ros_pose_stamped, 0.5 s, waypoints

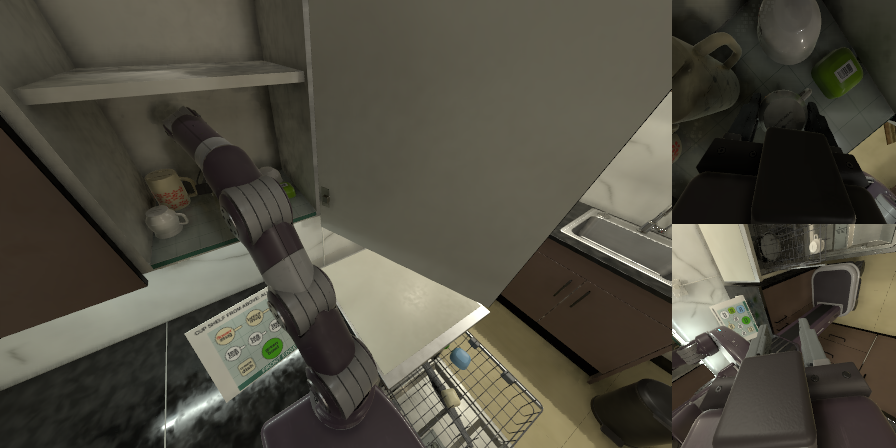R 288 -403 1214, 1 70 -71, -1 -71 -70, 42. L 39 701 1482, 37 29 -88, 63 -77 1, 63. Base. Head 60 40. Camera -18 74 1823, 38 66 -64, 87 -50 0
right_pose: {position: {x: 0.2882, y: -0.4034, z: 1.2145}, orientation: {x: -0.925, y: 0.006, z: -0.005, w: 0.379}}
right_gripper: {position: 0.0419}
left_pose: {position: {x: 0.0391, y: 0.7010, z: 1.4815}, orientation: {x: -0.914, y: -0.327, z: -0.228, w: 0.076}}
left_gripper: {position: 0.0629}
base: {forward: 0.0000, left: 0.0000, turn_left: 0.000}
head: {pan: 1.047, tilt: 0.698}

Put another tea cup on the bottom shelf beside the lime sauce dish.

right_pose: {position: {x: 0.2882, y: -0.4037, z: 1.2144}, orientation: {x: -0.925, y: 0.006, z: -0.005, w: 0.379}}
left_pose: {position: {x: 0.0383, y: 0.7003, z: 1.4736}, orientation: {x: -0.914, y: -0.327, z: -0.225, w: 0.079}}
left_gripper: {position: 0.0530}
base: {forward: 0.0000, left: -0.0001, turn_left: 0.000}
head: {pan: 1.046, tilt: 0.698}
